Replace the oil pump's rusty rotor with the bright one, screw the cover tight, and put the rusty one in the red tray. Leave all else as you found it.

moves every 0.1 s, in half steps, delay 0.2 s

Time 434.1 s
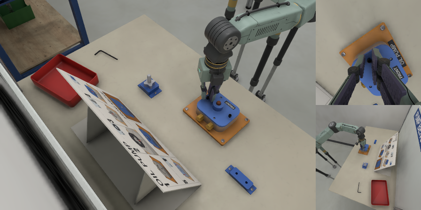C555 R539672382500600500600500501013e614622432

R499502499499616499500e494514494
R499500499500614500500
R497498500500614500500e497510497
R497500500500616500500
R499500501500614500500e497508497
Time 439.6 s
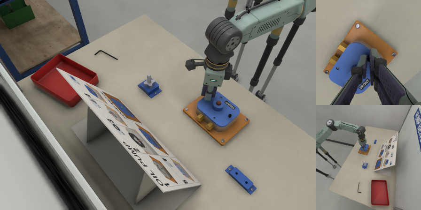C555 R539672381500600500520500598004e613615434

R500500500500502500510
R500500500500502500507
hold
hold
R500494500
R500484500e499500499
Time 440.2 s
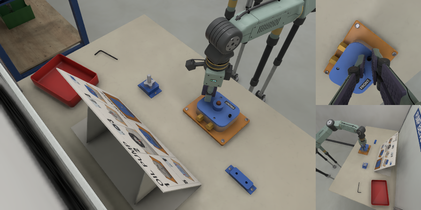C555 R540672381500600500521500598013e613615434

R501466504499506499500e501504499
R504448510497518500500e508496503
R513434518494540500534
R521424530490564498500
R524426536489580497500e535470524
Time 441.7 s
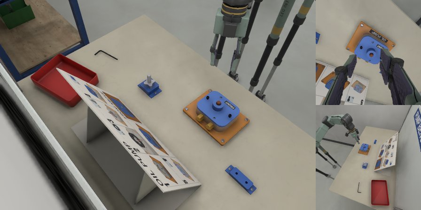C555 R547644390499597474589490456047e628612440

R499516484483594469500e510514499
R500516483483596466500e511512500
R500516483483594463500e511510500
R499516484483592460500e510508502
R500518486483590457500e511506503
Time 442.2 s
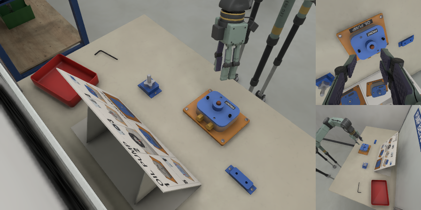C555 R547648386498592462514462408047e631616440

R500518486483592455500e513504504
R500516483482590453500e511500506
R500516483482588450500e511500506
R499516484482588448500e510496507
R500516486483584449500e508504503
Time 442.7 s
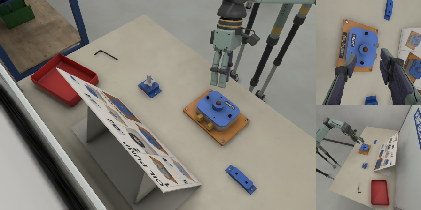C555 R547653381497586449428463441047e634616441

R502516487485574450500e509524494
R500518489488554462500e507526493
R499518493493530479500e503512497
R500512497497512491500
R501506501
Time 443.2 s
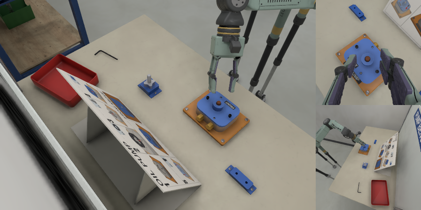C555 R547658378496580440400498504047e635620440

R500502500500500500500
R500500500
hold
R499504499
R500514494
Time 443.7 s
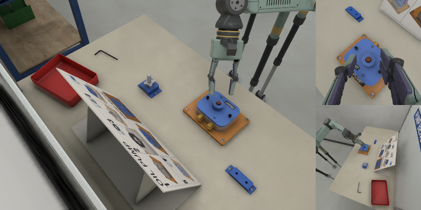C555 R547659378496580440400500507047e636620440

R500526492
R499536487
R499538487
R500534492
R500528494
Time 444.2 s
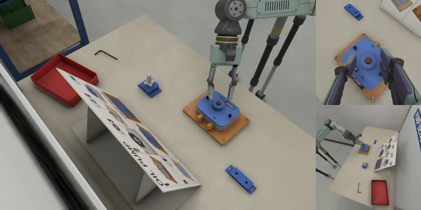C555 R547664376496580440400500507047e635623439

R500520497
R500512500
hold
hold
R500500500500500500473
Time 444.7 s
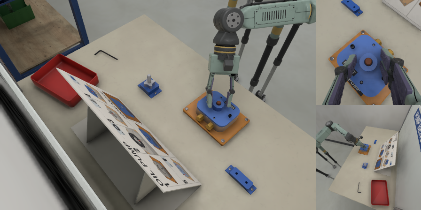C555 R547671374496580440400500507047e636627438

hold
hold
hold
hold
hold
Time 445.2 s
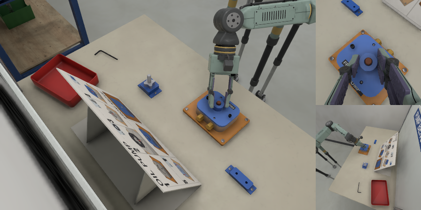C555 R547671374496580440400500507035e636627438

hold
hold
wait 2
R500496500
R500492500
R500488500
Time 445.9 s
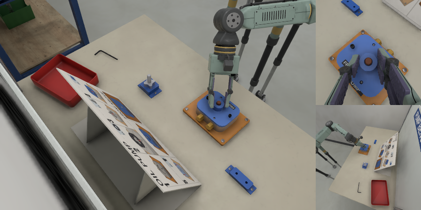C555 R547671374496580440400500507035e636627438

R500488500
R500490500e500488503
R499490501
hold
hold
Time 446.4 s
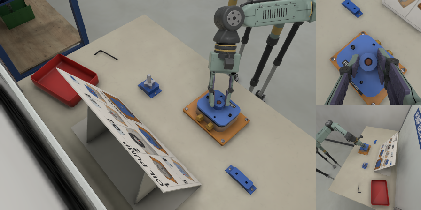C555 R547669374496580440400500507035e635625439

hold
R501486501
R501472501
R500462500
R501458499
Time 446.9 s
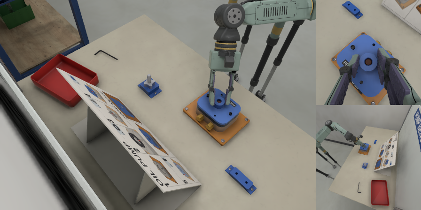C555 R547665374496580440400500507035e635624439

R510454487
R523456475
R541472454e517496511
R557494435e524510510
R564516428e525524506
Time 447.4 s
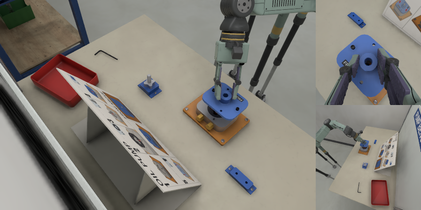C555 R552655369496580440400500507035e636621441

R563530430e523528503
R559542434e520530503
R556552437e517538500
R551560441e511538497
R547564448
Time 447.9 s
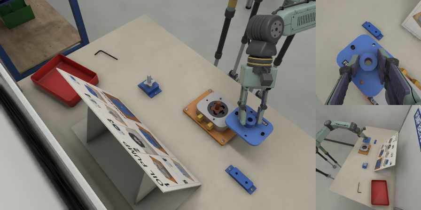C555 R567663352496580440400500507035e641626441

R533560465
R517550480
R504536493
R500528500
R499518501
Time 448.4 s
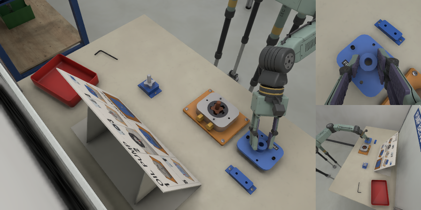C555 R576679341496580440400500507035e643636441

R501512501
R500506500
R500502500500500500512
hold
hold
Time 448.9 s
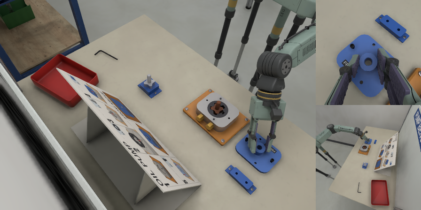C555 R576682341496580440400500507035e644639440

hold
hold
hold
R499488501
R500476506
R501460518e510476510
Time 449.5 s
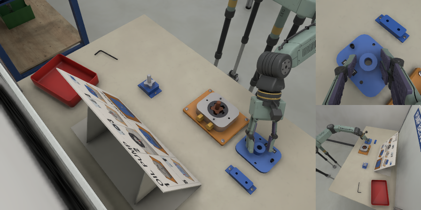C555 R576682341496580440400500507047e644639440

R500446531500502500489e514466514
R484436544499506501500e513460516
R466434556499510501500e507462513
R447436566497514500500
R437444573497516500500
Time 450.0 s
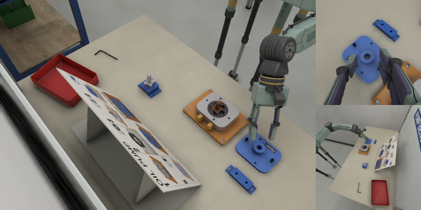C555 R574669349494579439400500510037e647630444

R430460577496518501500
R424474583496520501500e499482504
R426494581496520501500e494488500
R433508574496518501500e494496497
R460516545499512501500
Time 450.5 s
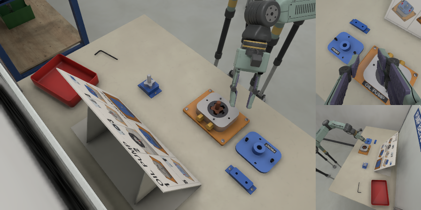C555 R558658368485577438403500524036e647626446

R483518517
hold
R500504500500500500500
hold
hold
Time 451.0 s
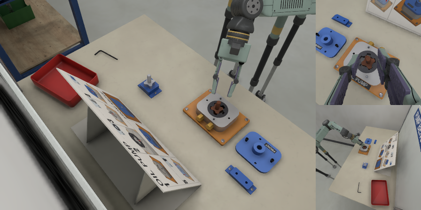C555 R548661378479576438405500532036e646626445

R499510496
R497522491
R496532487
R496536487
R497536489
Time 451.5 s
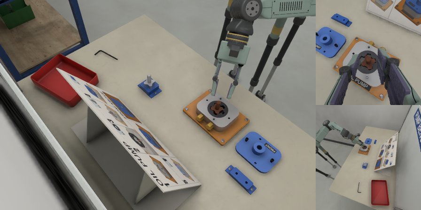C555 R548663377479575438405500532036e646628444

R499534493
R499524496
R499516499
hold
hold
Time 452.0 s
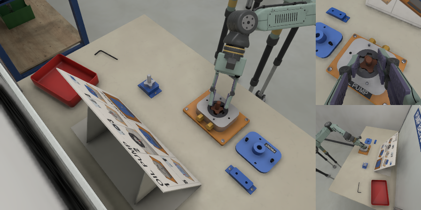C555 R548672375479575438405500532036e645633443

hold
R500500500500500500464
hold
hold
hold
hold
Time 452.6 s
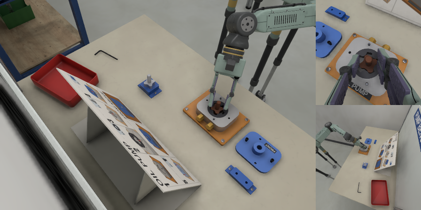C555 R548673375479575438405500532030e645633443

hold
hold
hold
hold
hold
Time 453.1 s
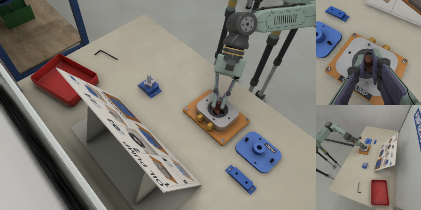C555 R547673375479575438405500532014e645633443

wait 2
R500492500
R500484500
R501470501
R500462500e499476504
R496454501e494472503
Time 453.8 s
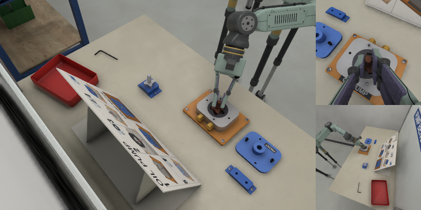C555 R547671375479576438405500532013e645632443

R484450504500502500500e487472498
R455460514501508499500e466476486
R421466522501512499500e446478474
R398474527501516499500e430478468
R391478529501518499500e424482468
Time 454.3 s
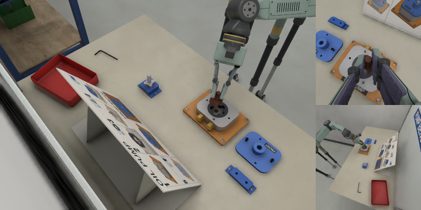C555 R541659377477576440407500536013e638625440

R389482530503518500500e420490470
R388486532503518500500e418492474
R385490532500520500500e414492478
R384492533500520500500e412494482
R387496533501520501500e412502485
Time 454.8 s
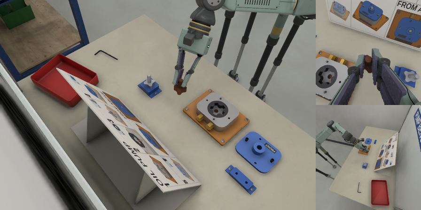C555 R510654385469578446414500551013e615621432

R387498533500520503500e410506488
R388500532499518501500e412506494
R387502530499518501500e409506499
R388506532499520501500e411510503
R388508532497520503500e412514508
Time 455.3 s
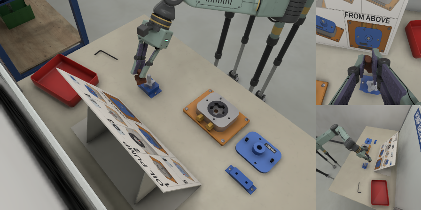C555 R478654393459579453425500566013e589622430

R389510530499518504500e411518512
R389514530499518504500e411520518
R387518530497520503500e411524523
R389522530496518504500e412526527
R402520526496516504500e421522530
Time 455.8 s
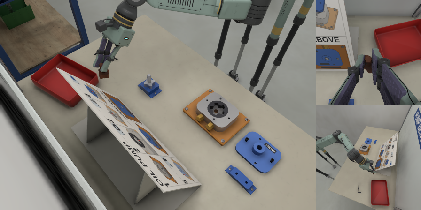C555 R451657401451578460436499577013e569625433

R422518521497514503500e436518529
R446512514497510503500
R469508508
R487502501499502501500
hold
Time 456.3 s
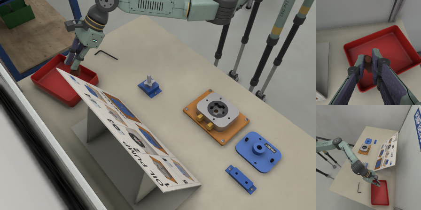C555 R426662408445576466448500585013e548631441

R500498500
hold
R500502500
R500510500
R500518500501500501500
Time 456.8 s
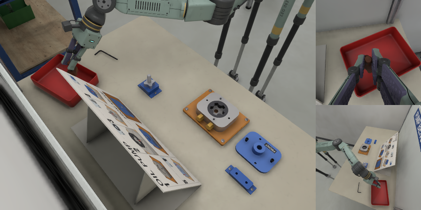C555 R425662408444576466448500586013e547631441

R501526499
R501532499
R501536501
R501534501
R500526500
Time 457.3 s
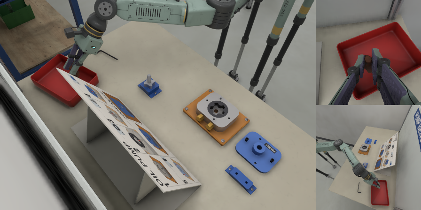C555 R425670408444575466448500586013e548635440

R501520499
R500516500
R500510500e500498500
R500504500
R501500499500500500523
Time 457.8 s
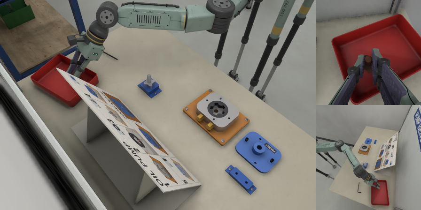C555 R425676408444575466448499586013e549638440

hold
hold
hold
hold
hold
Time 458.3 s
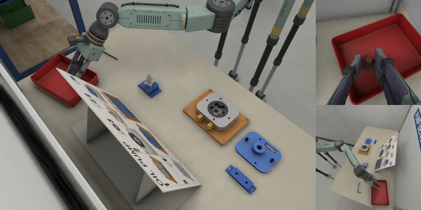C555 R425676408444575466448499585029e549638439

hold
hold
R501490501
R503478503
R513464507
R527456513500498500500
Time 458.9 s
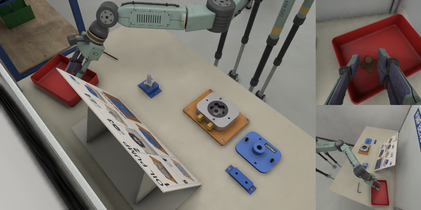C555 R425674408444575466448499585037e549637439

R545456512500494497500
R564462508500490497500
R581476502501484499500e565470475
R595486497503478497500e575468477
R605494495503476497500e578470479
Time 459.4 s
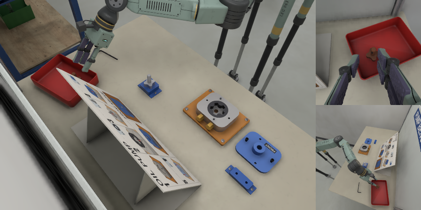C555 R437664411446576463443500582036e557631436

R612496494503474497500
R610496493501472499500
R610496492501472499500
R612496494499474499500
R608496492499474499500e578476502
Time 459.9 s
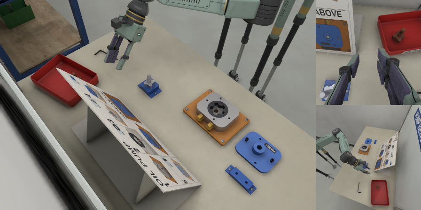C555 R466662409456576452426499567036e580624431

R600498494500474500500e572478505
R585502495500478500500e561486505
R555508496499486499500
R523512497499494499500
R507510499
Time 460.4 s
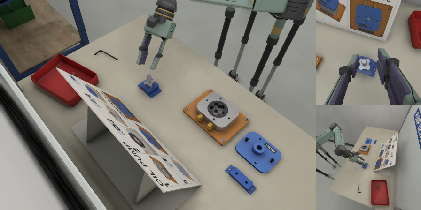C555 R492661408467575442413500549036e602619431

hold
hold
hold
R496510496
R494522491
R493532490
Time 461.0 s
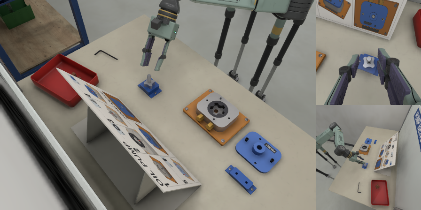C555 R493663408468575442412500548036e602620431

R492538489
R493536490503500500500
R496534493
R497524497500500500500
R500516500
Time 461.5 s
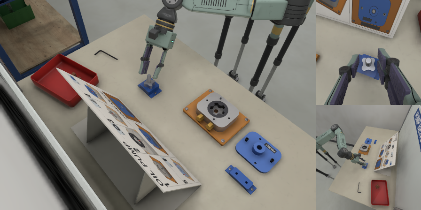C555 R491672405468576443412500548036e600625429

hold
hold
hold
R500500500500500500464
hold
hold
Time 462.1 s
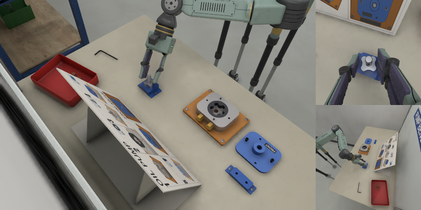C555 R491675405468576443412500548037e600626429

hold
hold
hold
hold
hold
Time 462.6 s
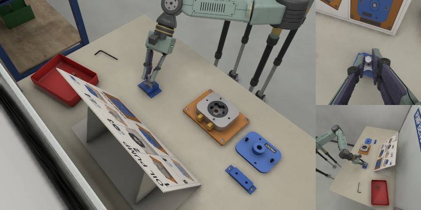C555 R491675405468576443412500548014e600626429

hold
hold
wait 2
R500492500
R500484500
R500470500
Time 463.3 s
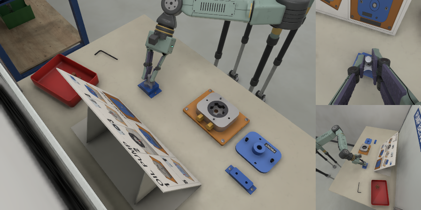C555 R491675405468576443412500548013e600626429

R504462499e506480506
R530460485500506500500e537482509
R558470468500510500500e575494511
R582478455500514500500e599506515
R595486449501516499500e610516521
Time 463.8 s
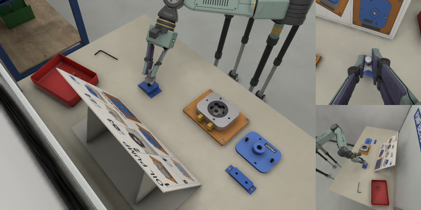C555 R494667404468576443413500550013e604623430

R595488449501518499500e607522526
R597488447500518500500e602526532
R598488449500516500500e594528536
R598488449500516500500e585532538
R598488446500516500500e573530537
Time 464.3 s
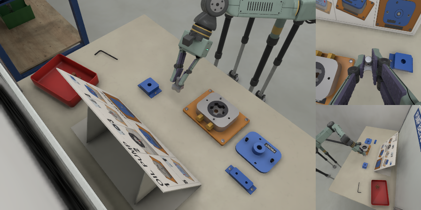C555 R521663389459576450423500564013e637629438

R594490447499516501500e563532536
R581498457499514501500e548534529
R563506467499510501500e531526520
R533520482499506499500
R510528496
